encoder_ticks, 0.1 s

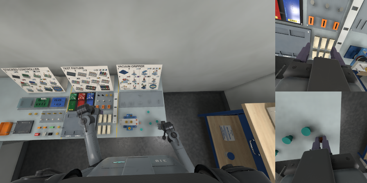R joints -35 9 -9 98 -4 -61 15, 166 -229 18, 0 0 -100, 1 -100 0, 12. L joints -18 -7 21 111 -1 -91 -21, 299 349 155, 0 0 -100, 0 -100 0, 71. Torso joints 726. Base. Camera 212 -2 980, 31 -1 -95, -3 -100 0
1645,2147,1947,3159,2000,1353,2224,12,1842,1964,2287,3305,2039,1014,1804,71,726,0,0,2048

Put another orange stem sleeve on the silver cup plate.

1634,2148,1950,3187,1998,1336,2225,0,1842,1964,2287,3305,2039,1014,1804,71,726,0,0,2048
